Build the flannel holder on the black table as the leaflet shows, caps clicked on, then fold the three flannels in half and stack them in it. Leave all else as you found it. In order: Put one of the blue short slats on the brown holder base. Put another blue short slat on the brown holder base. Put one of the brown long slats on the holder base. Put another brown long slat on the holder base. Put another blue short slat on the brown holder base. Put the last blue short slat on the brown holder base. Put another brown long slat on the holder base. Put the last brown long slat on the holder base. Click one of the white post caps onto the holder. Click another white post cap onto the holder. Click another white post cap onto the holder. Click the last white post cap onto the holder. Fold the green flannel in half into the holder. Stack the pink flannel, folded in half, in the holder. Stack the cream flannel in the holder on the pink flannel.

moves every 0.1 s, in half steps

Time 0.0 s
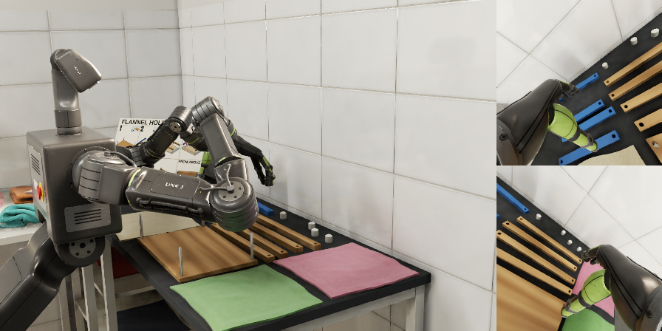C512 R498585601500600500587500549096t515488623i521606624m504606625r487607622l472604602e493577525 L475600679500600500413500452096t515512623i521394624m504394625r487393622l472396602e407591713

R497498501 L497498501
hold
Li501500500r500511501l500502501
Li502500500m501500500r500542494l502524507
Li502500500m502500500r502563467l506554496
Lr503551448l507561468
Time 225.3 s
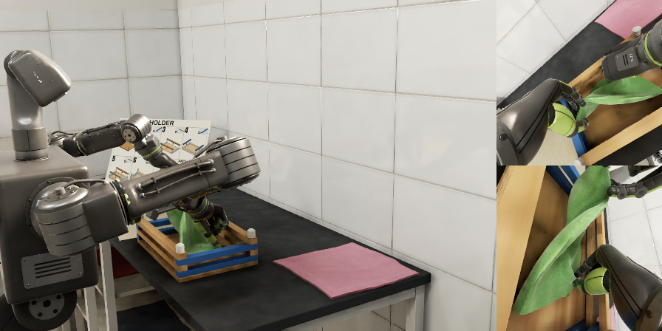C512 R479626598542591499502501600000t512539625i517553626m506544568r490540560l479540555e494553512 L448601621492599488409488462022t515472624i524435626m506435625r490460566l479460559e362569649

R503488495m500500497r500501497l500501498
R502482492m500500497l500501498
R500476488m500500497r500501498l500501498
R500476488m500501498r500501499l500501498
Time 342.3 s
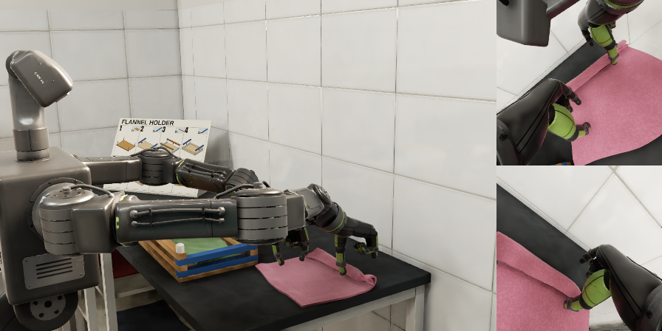C512 R564624556518598510586480548054t515499624i515594625m506544574r490541565l478539560e505566469 L525627571506599492407503464025t515481624i515426625m507457575r490459566l479461560e438575614

R502524501 L490524497
R501522503 L490522497
L492514498
R497502501
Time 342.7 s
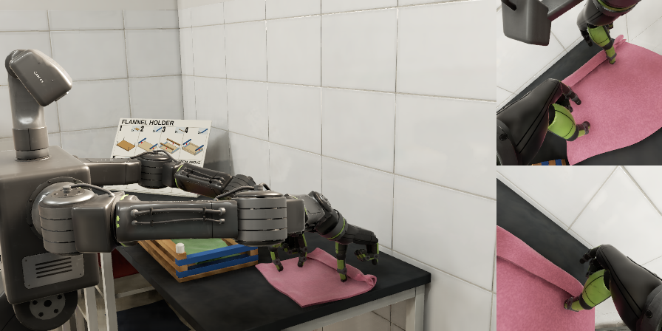C512 R564627556518598510586480548054t514500624i515594625m506544574r490541565l478539560e505567470 L524630571506599492407503464023t515479624i515425625m507457575r490459566l479461560e437578614

Rt501500500 Lt500502501
Lt500503501
hold
R506502501t502500500
R513502501 Lt501504501
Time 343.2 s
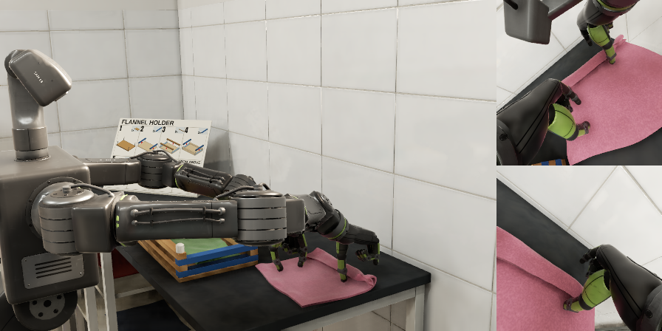C512 R565627556517598510586480548057t515497624i515594625m506544574r490541565l478539560e505567471 L524630571506599491407502464023t515479624i515425625m507457575r490459566l479461560e437578614

R518502501
R519502500 Lt501505501
R520500498t499507501 Li500501501
R520500498t498508501
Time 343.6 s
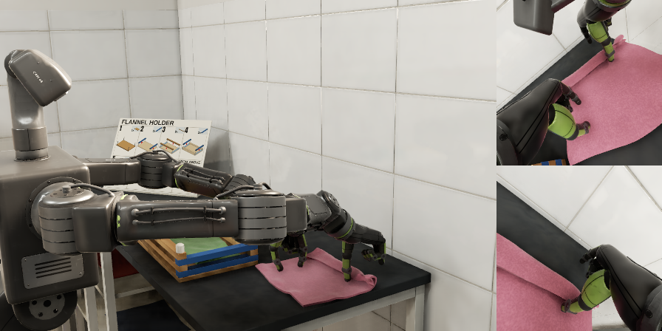C512 R569627556517598510586481548059t518494624i515594625m506544574r490541565l478539560e505568473 L524630571506599491407502464023t515479624i515425626m507457575r490459566l479461560e437578614

R522502499t497509501 Lt501506501
R522502499t496509501 Li500501500
R520502498t496510501
R520502498t495510501 Lt501507500i500501499
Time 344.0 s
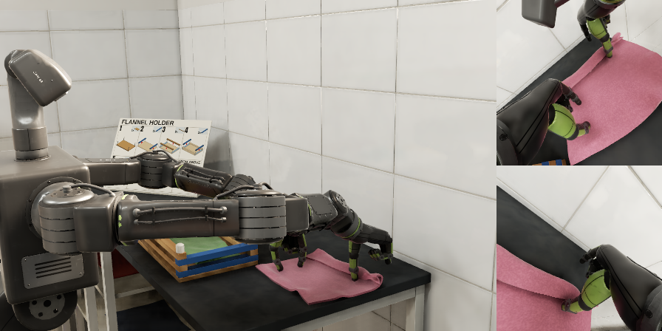C512 R572627557517598510586481548058t518496624i515594625m506544574r490541565l478539560e505568475 L524630571506599491407503464023t515479624i515426626m507457575r490459566l479461560e437578614

R523502497t495511501
R520502498t495512501
R514502497t495512501 Lt500507501
Rt496509501
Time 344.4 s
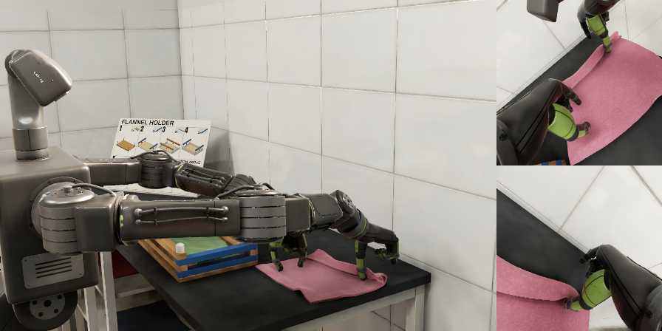C512 R576627557517598510586481548053t515501624i515594625m506544574r490541565l478539560e505569478 L525630571506599491407503464024t515480624i515426625m507457575r490459566l479461560e437578614

hold
Lt500507501i499500500
Rt497507500 L496506500
Rt497506500 L498494496t500508501
Rt498506500 L499482490500502500500
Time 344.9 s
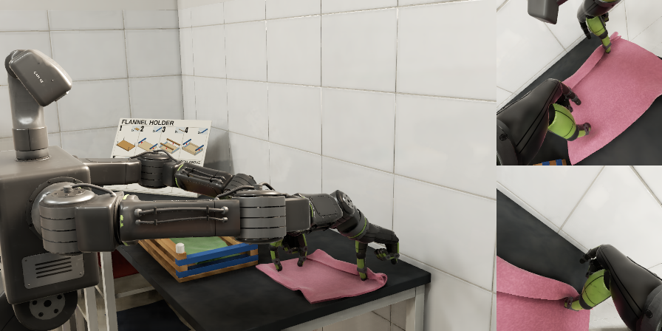C512 R576627557517598510586480548053t514501624i515594625m506544574r490541565l478539560e505569478 L524629570505599491407502464028t515484625i514426625m507457575r490459566l479461560e438577614

L508482472501512498500
Rt498506500 L512490456501524498500t500498500e516490477
Rt498505500 L515496448500530500500t500495499i501500500
Rt498504501 L517496449500532500500t500494499
